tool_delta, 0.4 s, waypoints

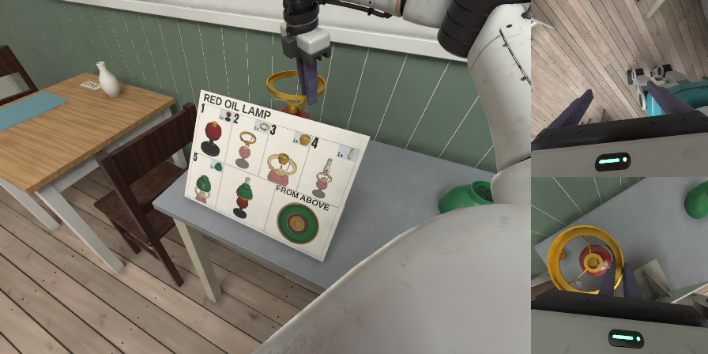R 112 301 589, 22 97 12, 41 2 -91, 16. L -330 219 -154, 0 100 0, 80 0 60, 128. Base. Head -37 45. Camera 1352, 0 71 71, 100 0 0

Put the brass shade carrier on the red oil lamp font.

R501494505501500500484 L500500500 B500500500
